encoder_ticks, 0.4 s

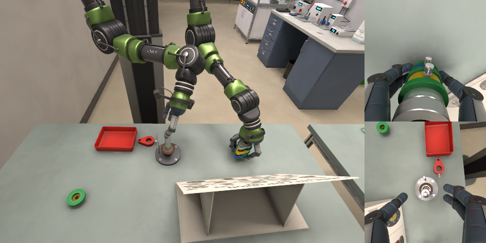R joints -46 19 78 -43 -87 -132, 488 51 1032, -7 -33 -94, -98 20 0, 71, tips 0 -45 145, 12 44 146, -12 44 146. L joints 15 10 66 -14 -38 -152, 561 357 879, 3 -7 -100, 83 56 -1, 49, tips 0 33 145, 12 -33 146, -12 -34 146. Torso joints 842. Base. Camera 919 -17 1482, -68 19 -70, 24 97 4
1528,2264,2931,1557,1056,550,71,0,-45,145,12,44,146,-12,44,146,2220,2164,2800,1889,1613,321,49,0,33,145,12,-33,146,-12,-34,146,842,0,0,2048

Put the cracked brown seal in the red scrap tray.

1529,2273,2829,1551,1125,613,71,0,-45,145,12,43,146,-12,44,146,2220,2164,2803,1890,1611,320,34,0,17,141,12,-21,144,-12,-21,144,842,0,0,2048
